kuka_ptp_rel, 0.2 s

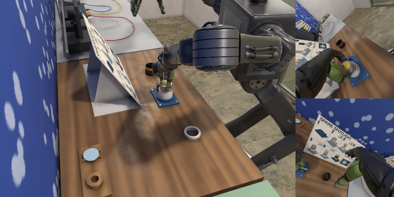R joints 110 50 -69 127 -93 100 -109, 386 -158 311, 0 0 -100, 100 8 0, 96, tips 15 -12 123, 21 106 124, 4 106 125, -13 107 122, -28 104 102. L joints -65 145 52 128 87 -20 8, 332 24 82, 1 -4 -100, -13 99 -5, 41, tips 15 -18 124, 24 -74 125, 6 -74 125, -10 -43 56, -22 -42 51. Torso joints 359. Base. Camera 464 843 658, -6 -78 -62, -100 8 0

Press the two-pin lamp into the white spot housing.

L: PTP_REL {A1 -0.18, A2 0.10, A3 -0.08, A4 -0.05, A5 -0.49, A6 0.10, A7 0.36}
L: GRIP(25.8)
